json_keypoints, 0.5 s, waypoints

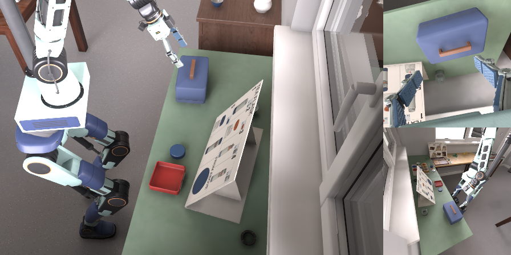R 472 175 201, 50 -12 -86, 20 98 -2, 116. Base. Camera 400 -955 1152, 6 62 -78, 99 -10 0
{"arm": {"points": [412.7, 189.2, 304.2, 458.6, 108.1, 202.5, 485.9, 241.4, 199.6]}, "base": [0.0, 0.0, 0.000]}

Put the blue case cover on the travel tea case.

{"arm": {"points": [401.8, 184.6, 313.8, 446.6, 103.3, 211.8, 474.1, 236.6, 208.5]}, "base": [-0.3, -0.5, 0.000]}
